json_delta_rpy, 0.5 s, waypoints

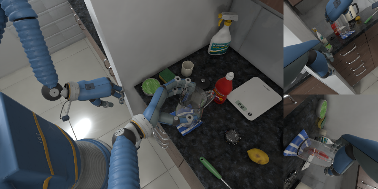R 766 -259 191, 87 -44 -21, 45 89 0, 92, tips 27 22 198, 37 141 200, 7 138 200, -21 139 194. L 513 21 33, 27 -5 -96, -94 17 -28, 34, tips 26 -45 198, 42 -105 200, 11 -104 199, -19 -64 106. Camera 488 -458 865, 17 46 -87, 85 -52 -10

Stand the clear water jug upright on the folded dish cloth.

{"right": {"position": {"x": -0.1, "y": 0.7, "z": -12.8}, "rotation": {"roll": 0.0, "pitch": -0.2, "yaw": 0.1}, "grip": 0.50, "thumb": {"thumb_x": -1.3, "thumb_y": 32.9, "thumb_z": -5.0}, "index": {"index_x": -0.3, "index_y": -19.4, "index_z": -0.3}, "middle": {"middle_x": -0.3, "middle_y": -10.0, "middle_z": -1.0}, "ring": {"ring_x": 0.2, "ring_y": -4.6, "ring_z": -0.1}}, "left": {"position": {"x": -0.3, "y": 0.0, "z": 0.1}, "thumb": {"thumb_x": -0.2, "thumb_y": 0.8, "thumb_z": 0.1}, "ring": {"ring_x": 0.0, "ring_y": -0.5, "ring_z": -0.2}}}
